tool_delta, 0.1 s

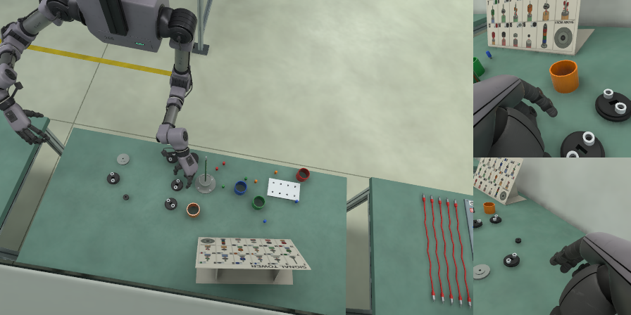R -680 1215 645, 39 91 15, 36 0 -93, 96, tips 15 -12 123, 26 105 124, 5 106 125, -16 106 122, -40 102 103. L -112 1404 506, -27 93 -26, -74 -3 67, 48, tips 15 -3 124, 24 -89 126, 5 -43 74, -11 -40 66, -27 -38 59. Base. Camera 1452, 9 91 41, 99 -10 0

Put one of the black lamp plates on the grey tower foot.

R500500500t500500500i500500500m500500500r500500500l500500500 L507501534500500500499t500499500i500501500m500500500r500500500l500500500 B500500500
